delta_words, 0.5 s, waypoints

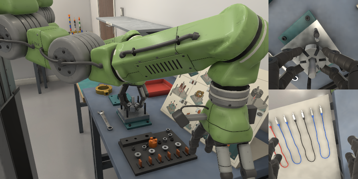R 152 311 343, 1 100 0, -14 0 99, 126, tips 18 -74 147, 18 74 147, -18 74 147, -18 -74 147. L -9 416 850, -2 100 -6, 95 0 -32, 34, tips 19 23 146, 18 -27 146, -18 -24 146, -18 22 145. Base. Camera 481, 0 38 93, 100 1 0

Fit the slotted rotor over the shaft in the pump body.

R right 0t500500500i500500500m500500500r500500500 L left 1 down 9 near 1 tipaway 0 close 15t499477490i502534486m502533485r502469486
